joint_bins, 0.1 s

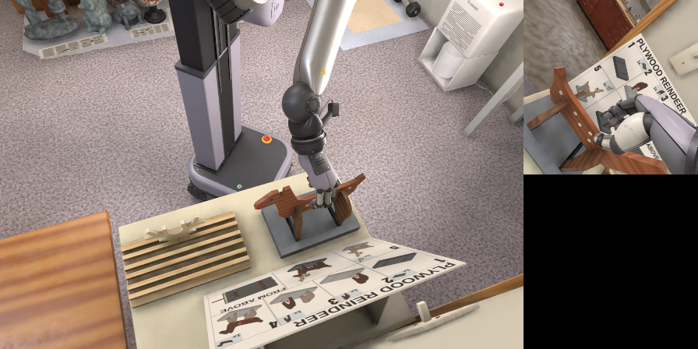R joints 132 -5 -55 116 -75 35 93, 411 -443 173, -3 0 -100, 80 -60 -2, 26, tips 13 19 104, 18 59 105, 3 58 105, -11 57 103. Torso joints 775. Base. Camera 427 -809 794, -19 48 -85, 91 42 4

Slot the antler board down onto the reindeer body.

134 126 118 126 112 136 138 83 128 129 128 128 128 128 128 128 128 128 128 128 128 128 128 128
